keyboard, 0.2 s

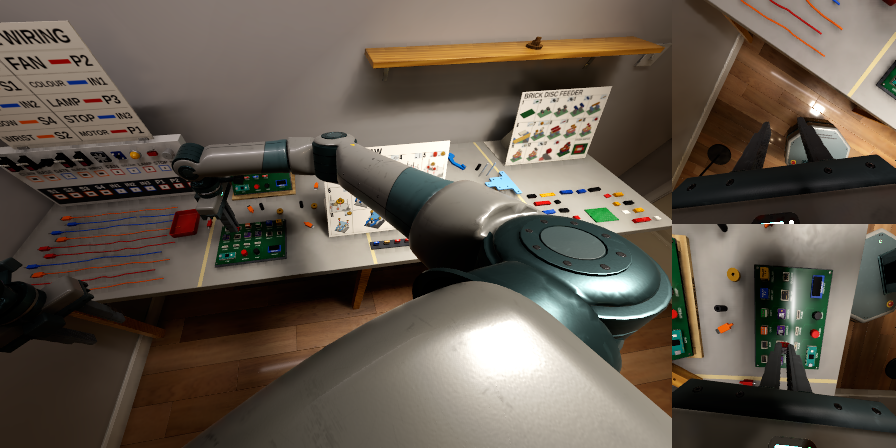R -336 606 427, 1 100 -2, 5 -2 -100, 10. L -540 569 110, 0 100 0, 66 0 75, 50. Base. Head -33 54. Camera 695, 0 81 59, 100 0 0

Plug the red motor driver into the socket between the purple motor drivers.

R> a6 f10 w2 q2 x10
